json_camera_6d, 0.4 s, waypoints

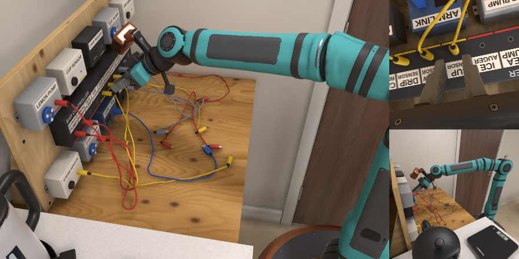R -214 -126 1015, -78 37 51, -19 63 -75, 23. Camera 738, -1 -76 -65
{"arm": {"position": [-0.214, -0.126, 1.015], "rotation": [0.597, 0.681, 0.425, -0.189, 0.633, -0.751], "gripper": 0.023}}

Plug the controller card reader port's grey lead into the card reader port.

{"arm": {"position": [-0.136, -0.132, 0.999], "rotation": [0.675, 0.737, 0.040, -0.551, 0.539, -0.637], "gripper": 0.023}}
